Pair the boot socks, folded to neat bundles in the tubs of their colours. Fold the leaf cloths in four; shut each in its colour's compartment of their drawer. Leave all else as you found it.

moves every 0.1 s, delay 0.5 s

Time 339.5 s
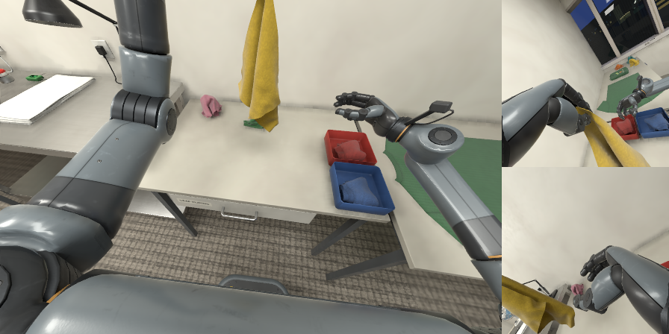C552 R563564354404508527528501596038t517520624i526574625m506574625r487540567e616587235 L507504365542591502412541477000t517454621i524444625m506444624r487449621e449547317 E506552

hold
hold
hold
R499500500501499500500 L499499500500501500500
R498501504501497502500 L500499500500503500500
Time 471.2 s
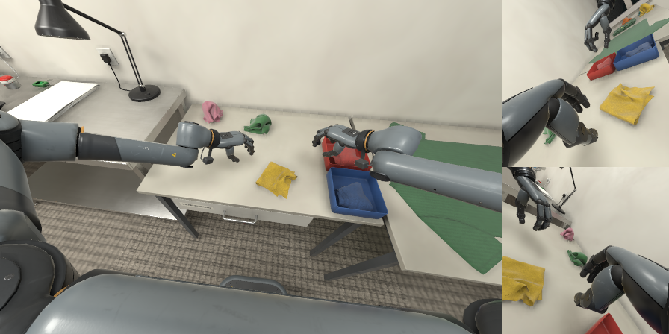C552 R563606354481594529447465578030t517524623i526571624m506571625r487540567e626541248 L490618359529595511418530452043t517482624i526423625m506422625r485423621e394541295 E506552

L501500500
hold
hold
hold
hold
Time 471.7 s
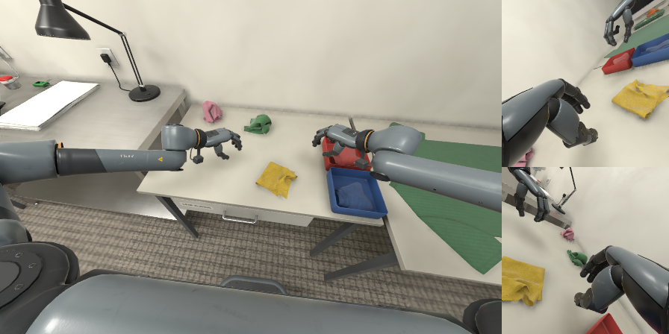C552 R563606354481594529447465578030t517524623i526571624m506571625r487540567e626541248 L481617361531594514427534440041t517482624i526425625m506424625r485424621e386546286 E506552

hold
L501499500
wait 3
B504500503
B515500511
B531501522
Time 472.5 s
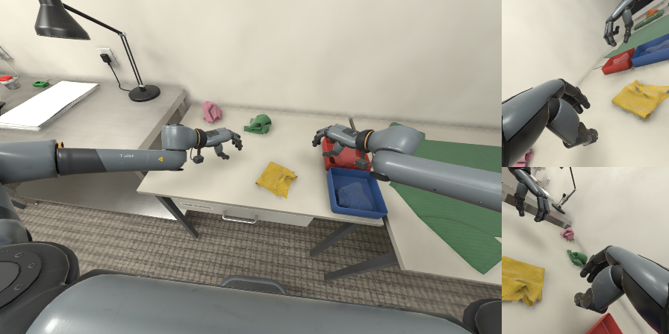C552 R563606354481594529447465578030t517524623i526571624m506571625r487540567e626541248 L482616361531594514427534440042t517482624i526425625m506424625r485424621e386546286 E506552

B545501532
R498504507 B553502537
L499503504 B555502538
B551502536
B541501527
B528501518
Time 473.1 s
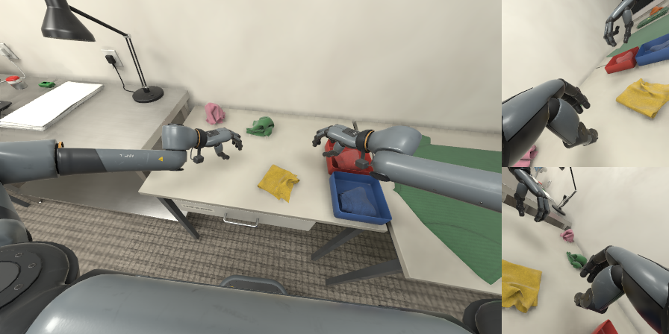C551 R563605355481594530447465577030t517524623i526571624m506571625r487540567e625541250 L481616362531594515427534441042t517482624i526425625m506424625r485424621e386547288 E506552

R502498496 L501498497
R502498496
hold
hold
hold
